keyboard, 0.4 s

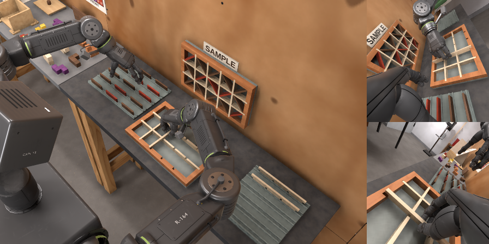R -44 961 740, -10 100 1, -74 -8 67, 1, tips 13 32 105, 18 46 104, 4 45 101, -9 33 55, -17 33 50. L -191 853 887, 0 100 0, -97 0 26, 81, tips 13 11 103, 20 -89 104, 6 -90 105, -8 -33 56, -18 -33 50. Base. Camera 995, 0 78 63, 100 0 0

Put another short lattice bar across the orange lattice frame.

R> d6 f1 s5 x1
